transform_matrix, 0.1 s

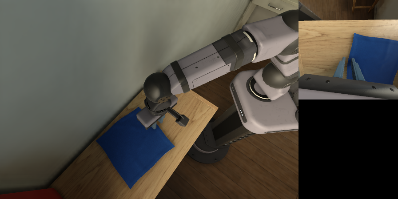R 524 111 1070, 0 0 -100, 81 59 0, 24. Camera 557 293 1664, -2 -43 -90, -100 9 -2
matrix: -0.587 0.810 -0.005 0.524 0.810 0.587 -0.001 0.111 0.002 -0.005 -1.000 1.070; gripper: 0.024

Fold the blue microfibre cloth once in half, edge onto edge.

matrix: -0.587 0.810 -0.003 0.524 0.810 0.587 -0.001 0.111 0.001 -0.002 -1.000 1.063
